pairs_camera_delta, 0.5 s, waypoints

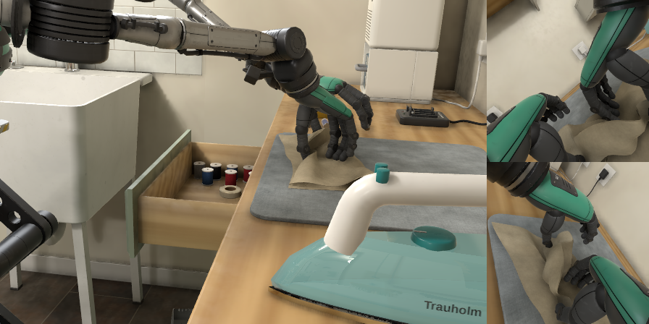R 134 -14 958, -4 95 30, 87 -12 48, 40, tips 15 23 124, 21 77 125, 4 80 124, -12 80 122, -27 82 109. L 192 -61 1035, 43 90 8, -81 34 48, 73, tips 15 -3 124, 21 -91 125, 4 -91 125, -13 -91 122, -27 -93 108. Camera 471, 3 -95 -31

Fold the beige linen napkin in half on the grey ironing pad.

R: position x=+1 y=+4 z=+1 rotation rx=+0.0 ry=+0.0 rz=+0.1 grip=-6 thumb thumb_x=+0 thumb_y=+0 thumb_z=+0 index index_x=+0 index_y=-6 index_z=-1 middle middle_x=+0 middle_y=-8 middle_z=+0 ring ring_x=+0 ring_y=-13 ring_z=+0 little little_x=+0 little_y=-13 little_z=+0 | L: position x=-8 y=-1 z=+7 rotation rx=+0.0 ry=+0.0 rz=+0.1 grip=+1 thumb thumb_x=+0 thumb_y=+0 thumb_z=+0 index index_x=+0 index_y=+0 index_z=+0 middle middle_x=+0 middle_y=+0 middle_z=+0 ring ring_x=+0 ring_y=+0 ring_z=+0 little little_x=+0 little_y=+0 little_z=+0
